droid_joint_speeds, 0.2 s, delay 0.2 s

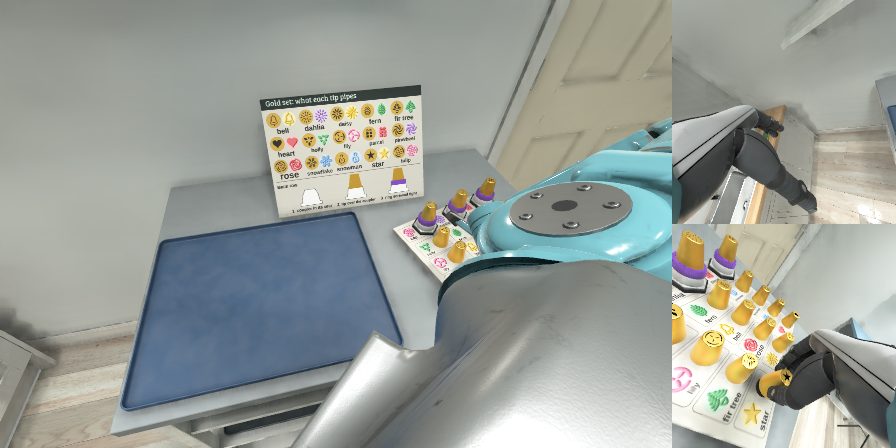R joints 65 118 -120 137 36 -78 163, 58 -540 884, 0 0 -100, -55 -84 0, 22, tips 15 27 124, 22 64 126, 4 65 126. L joints 123 25 -53 64 66 -116 31, 521 226 1426, 0 0 -100, -100 0 0, 96, tips 15 12 123, 21 -106 124, 4 -106 125. Torso joints 347. Base. Head -52 46. Camera 104 -64 1404, 43 -55 -72, -79 -62 0

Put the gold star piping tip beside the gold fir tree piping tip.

[0.01, -0.11, -0.10, -0.08, -0.05, 0.05, 0.10, 0.92, 0.000, 0.000, 0.000, 0.000, 0.000, 0.000, 0.000, 0.000, 0.000, 0.00, 0.00, 0.00, 0.00, 0.00, 0.00, 0.00, 0.00, 0.000, 0.000, 0.000, 0.000, 0.000, 0.000, 0.000, 0.000, 0.000, 0.000, 0.000, 0.000, 0.00, 0.00, 0.00]
